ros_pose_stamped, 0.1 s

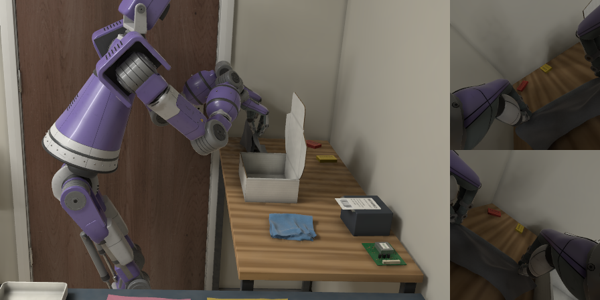R 522 56 121, 9 -2 -100, 98 -18 9, 0, tips 15 37 126, 21 51 126, 5 49 126, -12 47 122. L 555 227 120, 9 -1 -100, -99 11 -9, 0, tips 14 -46 123, 21 -50 125, 4 -48 124, -13 -47 122. Base. Camera -145 -1826 748, 26 91 -33, 96 -26 6
right_pose: {position: {x: 0.5216, y: 0.0558, z: 0.1214}, orientation: {x: 0.766, y: 0.641, z: 0.029, w: 0.034}}
right_gripper: {position: 0.0000}
right_thumb: {thumb_x: 0.0154, thumb_y: 0.0373, thumb_z: 0.1257}
right_index: {index_x: 0.0208, index_y: 0.0506, index_z: 0.1257}
right_middle: {middle_x: 0.0045, middle_y: 0.0487, middle_z: 0.1261}
right_ring: {ring_x: -0.0123, ring_y: 0.0472, ring_z: 0.1219}
left_pose: {position: {x: 0.5549, y: 0.2273, z: 0.1203}, orientation: {x: -0.667, y: 0.743, z: -0.033, w: 0.029}}
left_gripper: {position: 0.0000}
left_thumb: {thumb_x: 0.0135, thumb_y: -0.0459, thumb_z: 0.1234}
left_index: {index_x: 0.0207, index_y: -0.0497, index_z: 0.1254}
left_middle: {middle_x: 0.0044, middle_y: -0.0480, middle_z: 0.1243}
left_ring: {ring_x: -0.0128, ring_y: -0.0475, ring_z: 0.1216}
base: {forward: 0.0000, left: 0.0000, turn_left: 0.000}

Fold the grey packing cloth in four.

right_pose: {position: {x: 0.4971, y: 0.0598, z: 0.1325}, orientation: {x: 0.765, y: 0.640, z: 0.044, w: 0.052}}
right_thumb: {thumb_x: 0.0174, thumb_y: 0.0604, thumb_z: 0.1168}
right_index: {index_x: 0.0196, index_y: 0.0377, index_z: 0.1208}
right_middle: {middle_x: 0.0048, middle_y: 0.0426, middle_z: 0.1230}
right_ring: {ring_x: -0.0123, ring_y: 0.0479, ring_z: 0.1218}
left_pose: {position: {x: 0.5317, y: 0.2316, z: 0.1323}, orientation: {x: -0.667, y: 0.742, z: -0.051, w: 0.044}}
left_thumb: {thumb_x: 0.0167, thumb_y: -0.0608, thumb_z: 0.1166}
left_index: {index_x: 0.0197, index_y: -0.0389, index_z: 0.1208}
left_middle: {middle_x: 0.0047, middle_y: -0.0446, middle_z: 0.1224}
left_ring: {ring_x: -0.0128, ring_y: -0.0481, ring_z: 0.1216}
